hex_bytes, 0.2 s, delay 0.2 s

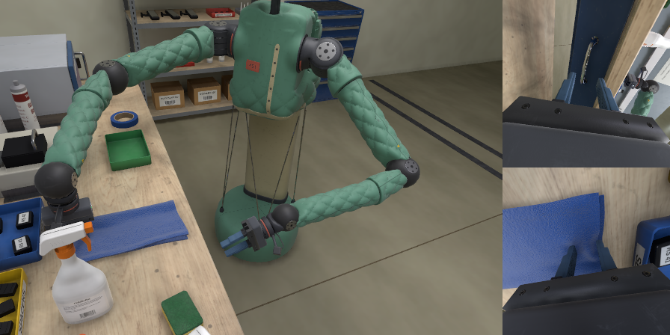R -430 742 625, 0 100 0, -90 0 -44, 37. L -22 830 688, -87 31 -39, -28 -95 -13, 40. Camera 913, 4 60 80, 100 -6 0

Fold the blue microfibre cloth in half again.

8017D680B7F97FC801CEC800800800800800800A3D
